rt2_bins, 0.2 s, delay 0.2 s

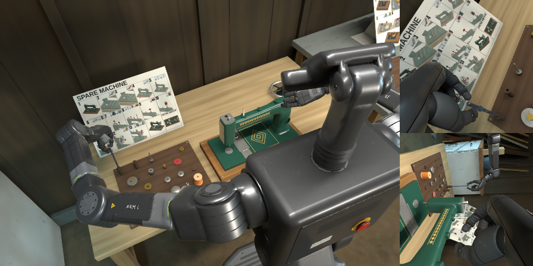R 400 -212 281, 66 32 -68, -27 95 18, 10, tips 15 29 124, 15 64 125, 6 43 75, -10 40 66, -22 39 59. L 570 454 183, 0 0 -100, -82 57 0, 6, tips 15 -31 125, 15 -62 125, 7 -43 74, -10 -40 66, -21 -39 60. Base. Camera -245 318 1036, 64 -18 -75, -36 -93 -8

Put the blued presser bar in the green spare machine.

0 128 128 128 128 128 128 228 128 128 128 128 128 128 128 128 128 128 128 128 128 128 128 128 128 128 128 128 128 255 127 125 128 128 130 128 128 128 128 128 128 128 128 128 128 128 128 128
